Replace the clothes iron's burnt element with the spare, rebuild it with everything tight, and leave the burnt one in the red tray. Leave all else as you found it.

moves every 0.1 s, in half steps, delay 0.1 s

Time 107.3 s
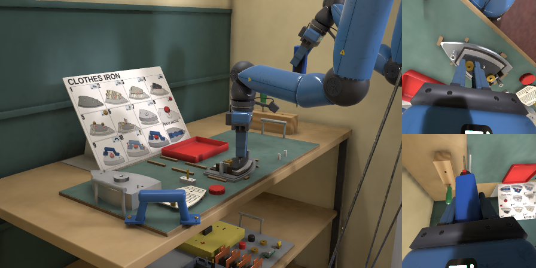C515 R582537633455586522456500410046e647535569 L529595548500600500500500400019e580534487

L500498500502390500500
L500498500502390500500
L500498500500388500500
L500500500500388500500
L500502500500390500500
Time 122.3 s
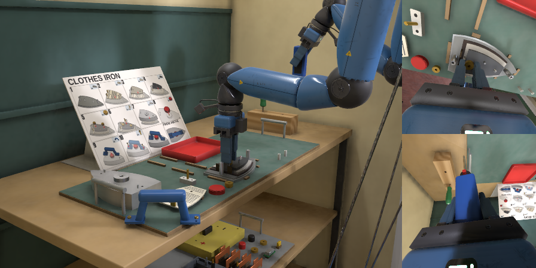C515 R582537633455587522456500410046e647535569 L519595534500600500551500586021e580534483

hold
hold
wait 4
L498498500500452500500
L498498500500404500500
L498496500500390500500
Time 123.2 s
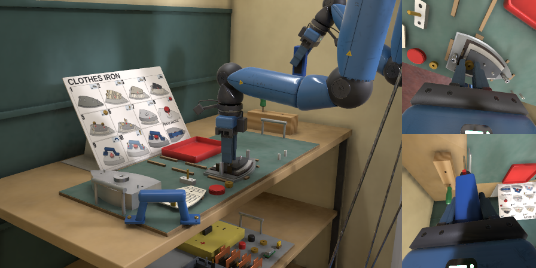C515 R583537633455586522456500410046e647535569 L519595535500600500518500598021e580534483

L498496500500390500500
L498496500500390500500
L498498500500388502500
L500498500500388502500
L500496500500390500500
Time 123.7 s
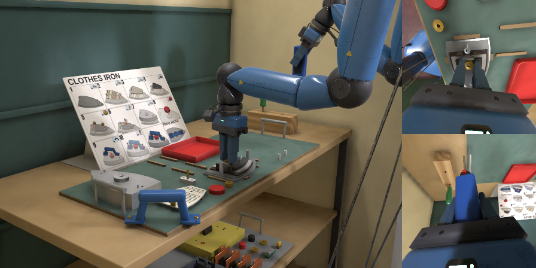C515 R583537633455586522456500410046e647535569 L519595535500600500423500564021e580534483

L500498500500390500500
L500498500500388500500
L500498500500388500500
L502498500500390500500
L502498500500390500500
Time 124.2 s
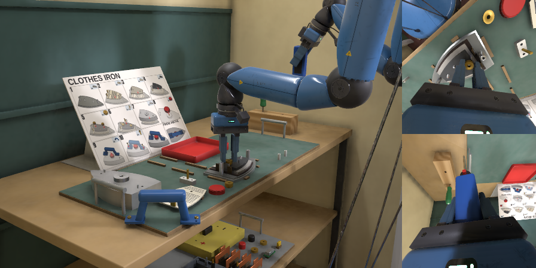C515 R582537633455586522456500410046e647535569 L519595534500600500407500464021e580534483

L502498500500388500500
L502498500500388500500
L502498500500390500500
L502498500500390500500
L502498500500388500500
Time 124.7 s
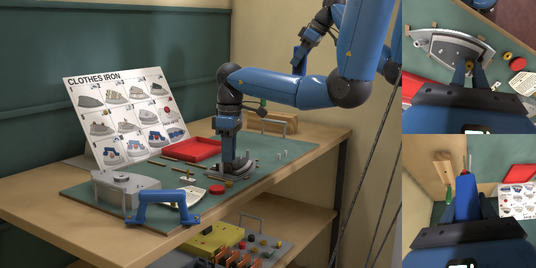C515 R582537633455587522456500410046e647535569 L519595534500600500486500401021e580534483

L502498500500388500500
L502498500500390500500
L502498500500390500500
L502498500500390500500
L502498500500390500500
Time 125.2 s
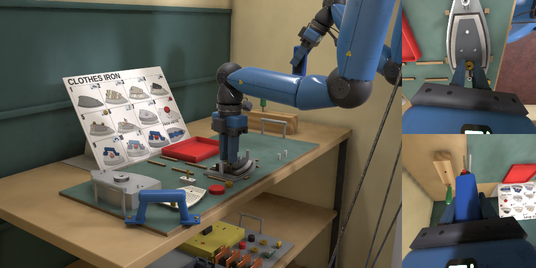C515 R582537633455587522456500410046e647535569 L519595534500600500580500440021e580534483

L502498500500388500500
L502498500500388500500
L502498500500388500500
L502498500500390500500
L502498500500398500515
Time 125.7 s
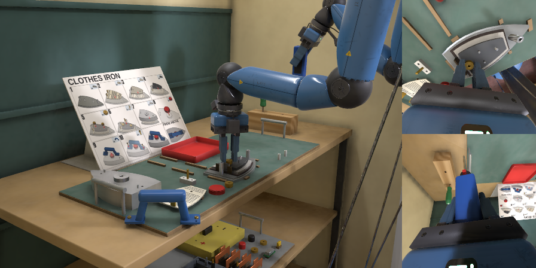C515 R582537633455587522456500410046e647535569 L519595534500600500592500540021e580534483

L502498500500436500507
L502498500500478500500
hold
L500500500500500500500
hold
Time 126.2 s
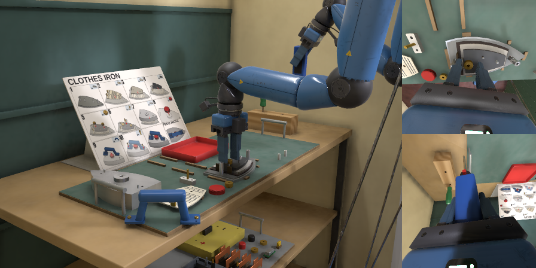C515 R583537633455586522456500410046e647535569 L519595535500600500576500565028e580534483

L500500498500508500500
L500500498500548500500
L500498498500588500500
L500498500500606500500
L500500500500610500500
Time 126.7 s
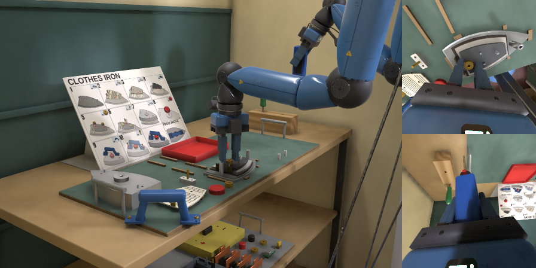C515 R582537633455586522456500410046e647535569 L519595534500600500599500514028e580534483

L500500498500612500500
L500500498500612500500
L500500500500610500500
L500500500500610498500
L500498500500612498500
